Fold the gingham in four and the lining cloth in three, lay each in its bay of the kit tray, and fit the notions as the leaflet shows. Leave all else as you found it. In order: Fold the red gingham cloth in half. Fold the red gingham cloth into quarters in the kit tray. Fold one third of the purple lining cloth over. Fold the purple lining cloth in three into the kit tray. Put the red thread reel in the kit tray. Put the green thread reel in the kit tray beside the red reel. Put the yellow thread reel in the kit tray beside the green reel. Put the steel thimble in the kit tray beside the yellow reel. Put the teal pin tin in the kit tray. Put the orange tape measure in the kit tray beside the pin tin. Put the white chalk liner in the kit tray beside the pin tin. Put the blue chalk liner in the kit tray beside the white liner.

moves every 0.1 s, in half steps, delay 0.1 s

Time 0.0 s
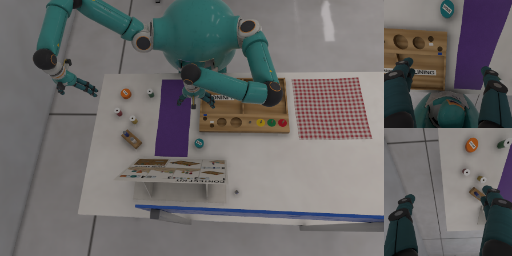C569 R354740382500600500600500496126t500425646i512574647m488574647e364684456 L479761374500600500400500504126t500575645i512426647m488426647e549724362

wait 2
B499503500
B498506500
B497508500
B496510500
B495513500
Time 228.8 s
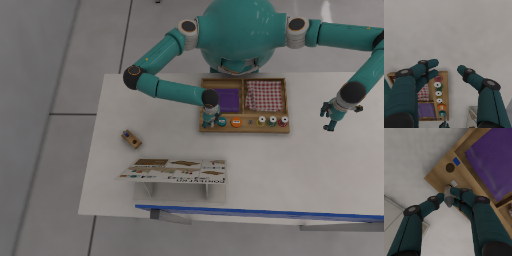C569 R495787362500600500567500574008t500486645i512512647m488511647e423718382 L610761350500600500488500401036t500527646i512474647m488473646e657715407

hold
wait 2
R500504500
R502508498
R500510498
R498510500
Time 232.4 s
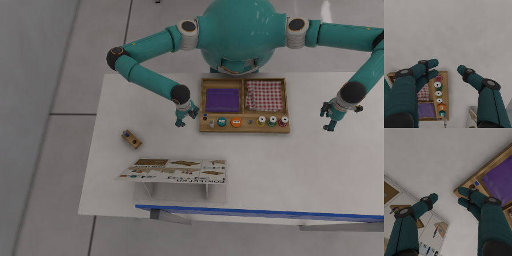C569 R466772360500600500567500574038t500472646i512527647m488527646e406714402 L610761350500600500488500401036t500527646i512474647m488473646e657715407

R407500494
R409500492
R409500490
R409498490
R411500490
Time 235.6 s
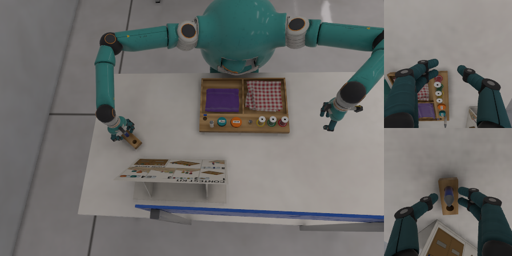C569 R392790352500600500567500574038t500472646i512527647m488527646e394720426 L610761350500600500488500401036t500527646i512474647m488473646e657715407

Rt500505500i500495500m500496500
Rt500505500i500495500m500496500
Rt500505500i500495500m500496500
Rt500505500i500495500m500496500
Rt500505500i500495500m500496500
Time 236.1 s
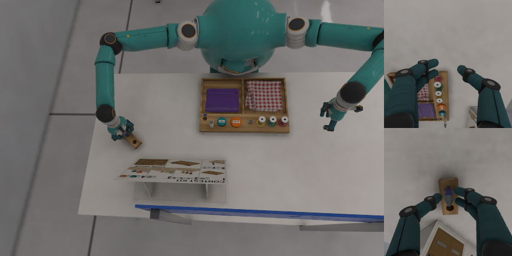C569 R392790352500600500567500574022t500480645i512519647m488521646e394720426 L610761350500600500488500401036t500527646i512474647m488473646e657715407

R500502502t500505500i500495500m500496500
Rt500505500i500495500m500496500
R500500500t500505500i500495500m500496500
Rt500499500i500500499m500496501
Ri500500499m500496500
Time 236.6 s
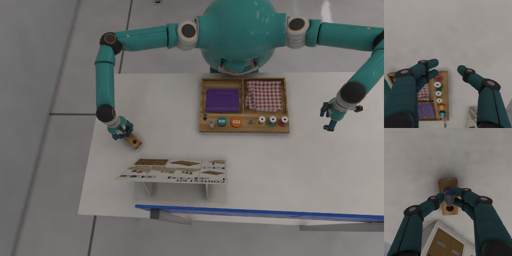C569 R392790352500600500567500574012t500486646i512515647m488515646e394720426 L610761350500600500488500401036t500527646i512474647m488473646e657715407

Rt500499499m500495500
Rm500495500
Rm500495500
Rm500495500
Rt500502499i500499500m500499499
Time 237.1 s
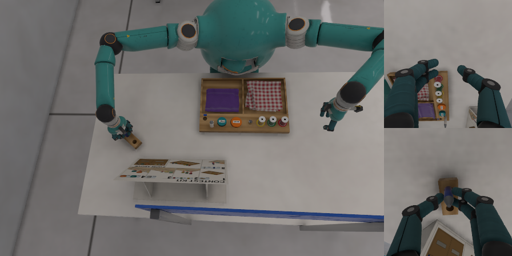C569 R392790352500600500567500574011t500484645i512515646m488509647e394720426 L610761350500600500488500401036t500527646i512474647m488473646e657715407

Rt500504498i500497499m500498498
Rt500504499i500498500
Ri500498499
Rt500504499i500497499m500497499
Ri500496499
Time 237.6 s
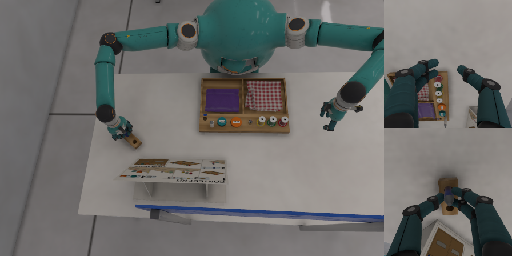C569 R392790352500600500567500574009t500485645i512515646m488509646e394720426 L610761350500600500488500401036t500527646i512474647m488473646e657715407

hold
hold
Rt500504499
hold
hold
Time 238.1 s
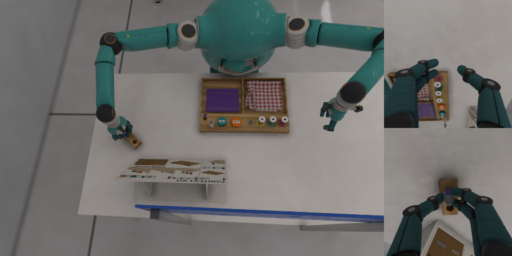C569 R392790352500600500567500574008t500486645i512514646m488508646e394720426 L610761350500600500488500401036t500527646i512474647m488473646e657715407

R498496500t500506498i500495498m500496499
R498492500i500494498
R500486500t500507498m500495499
R500484500
R500482500
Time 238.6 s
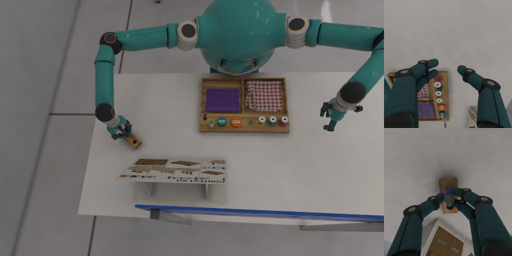C569 R392788352500600500567500574007t500486645i512514646m488508646e394720426 L610761350500600500488500401036t500527646i512474647m488473646e657715407

R500482500
R500484500
R500488500
R500490500
R500494500
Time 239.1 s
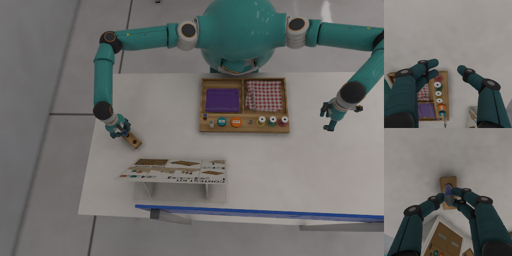C569 R392784352500600500567500574007t500486645i512514646m488508647e394719427 L610761350500600500488500401036t500527646i512474647m488473646e657715407

hold
hold
R510480501
R527462506
R549464512
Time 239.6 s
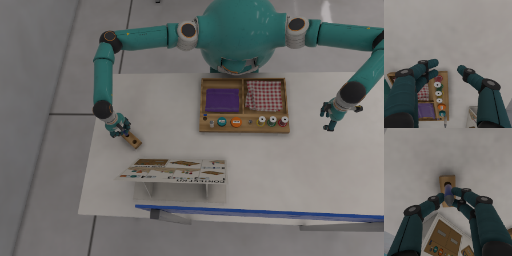C569 R393781352500600500567500574007t500486645i512514646m488508647e394719427 L610761350500600500488500401036t500527646i512474647m488473646e657715407

R570478518
R578488519
R584492518
R586494518t500507497i500493498
R586498520
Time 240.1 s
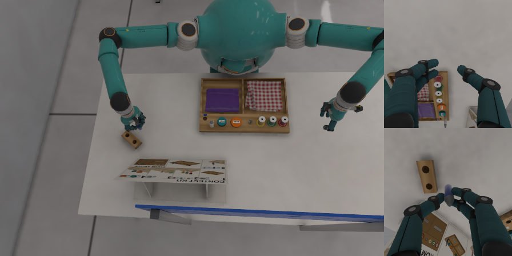C569 R413776357499600500567501574007t500486645i512514646m488507647e394717429 L610761350500600500488500401036t500527646i512474647m488473646e657715407

R586498518
R586498518
R584498518
R584500518
R586500516e511496465
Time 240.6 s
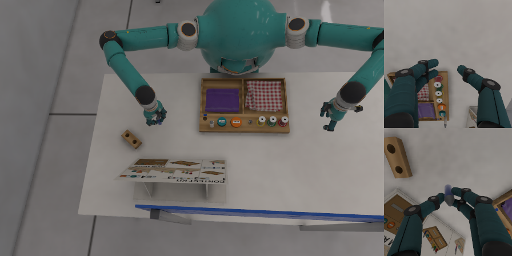C569 R437775363499600500567500574007t500487645i512514647m488508647e395717425 L610761350500600500488500401036t500527646i512474647m488473646e657715407

R586502516
R586502518
R586504520
R584504516
R584508514
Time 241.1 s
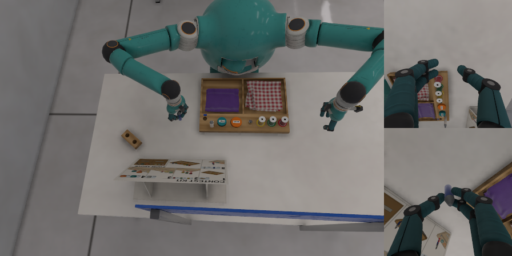C569 R461776368499600500567500574007t500487645i512514647m488508647e399717413 L610761350500600500488500401036t500527646i512474647m488473646e657715407

R585510512e538498434
R585510510
R573518507
R559526505
R538526503
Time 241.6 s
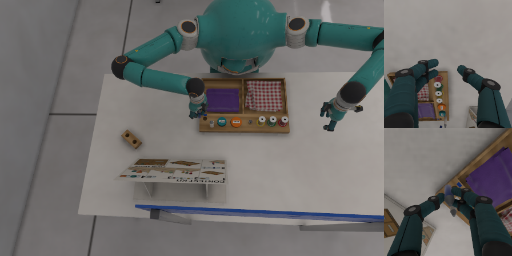C569 R482780371499600500567500574007t500487645i512514647m488508647e410718395 L610761350500600500488500401036t500527646i512474647m488473646e657715407

R522524502
R510514501
hold
R500500500
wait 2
R500504502
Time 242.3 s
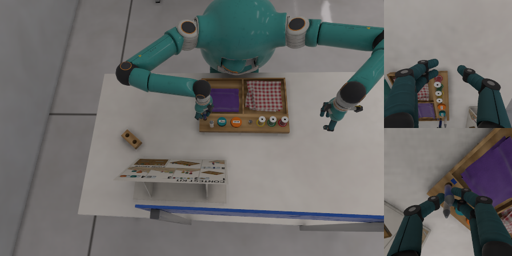C569 R487784371500600500567500574007t500487645i512514647m488508647e415720389 L610761350500600500488500401036t500527646i512474647m488473646e657715407

R500506502
R500508502
R502506502
R502504502
hold
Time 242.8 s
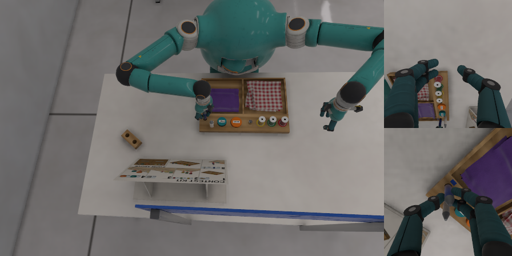C569 R487785372500600500567500574007t500487645i512514647m488508647e415721389 L610761350500600500488500401036t500527646i512474647m488473646e657715407

hold
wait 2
R498502498
R498504498i500492497m500497499
R500506500
R500508500
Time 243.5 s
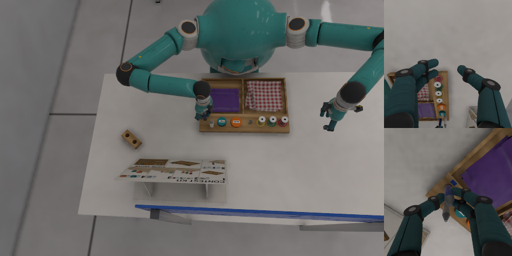C569 R487786372500600500567500574007t500487645i512514647m488508647e415721389 L610761350500600500488500401036t500527646i512474647m488473646e657715407

R500508500
R500506500
hold
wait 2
R500502500
R500506500
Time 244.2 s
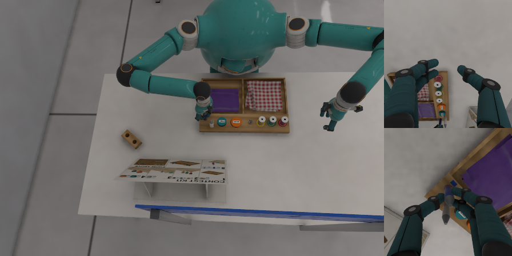C569 R487787372500600500567500574007t500487645i512514647m488508647e415722389 L610761350500600500488500401036t500527646i512474647m488473646e657715407

R500508500
R500508500
R498508500
R498508500
R500506500
